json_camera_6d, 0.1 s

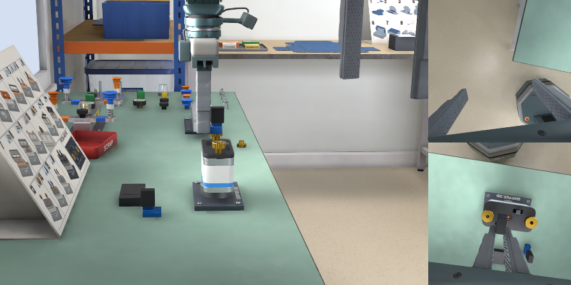R -21 -33 1295, -1 97 26, 6 26 -96, 16. L 199 -76 811, -1 97 26, -40 -24 89, 128. Base. Camera 439, 1 -97 -26
{"right": {"position": [-0.021, -0.033, 1.295], "rotation": [0.998, -0.008, 0.060, 0.060, 0.256, -0.965], "gripper": 0.016}, "left": {"position": [0.199, -0.076, 0.811], "rotation": [-0.918, 0.096, -0.385, -0.397, -0.240, 0.886], "gripper": 0.128}, "base": [0.000, 0.000, 0.000]}

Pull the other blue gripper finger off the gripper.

{"right": {"position": [-0.023, -0.040, 1.295], "rotation": [0.998, -0.008, 0.060, 0.060, 0.256, -0.965], "gripper": 0.009}, "left": {"position": [0.199, -0.076, 0.812], "rotation": [-0.918, 0.095, -0.386, -0.397, -0.239, 0.886], "gripper": 0.128}, "base": [0.000, 0.000, 0.001]}
